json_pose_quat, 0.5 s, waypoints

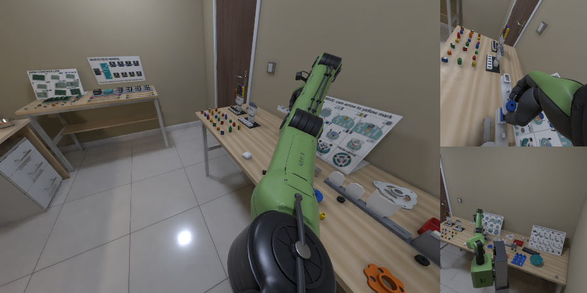R 123 -841 241, 1 5 -100, 41 -91 -4, 33, tips 15 22 124, 23 70 126, 6 70 126, -10 40 66. Base. Head -60 35. Camera 94 -77 503, 41 -71 -57, -87 -50 0
{"arm": {"position": [0.123, -0.841, 0.241], "rotation": [0.021, -0.978, -0.208, -0.012], "gripper": 0.033, "thumb": [0.015, 0.022, 0.124], "index": [0.023, 0.070, 0.126], "middle": [0.006, 0.070, 0.126], "ring": [-0.010, 0.040, 0.066]}, "base": [0.000, 0.000, 0.000], "head": [-1.047, 0.612]}

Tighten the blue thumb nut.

{"arm": {"position": [0.125, -0.840, 0.242], "rotation": [-0.061, -0.886, -0.458, 0.044]}, "head": [-1.047, 0.613]}
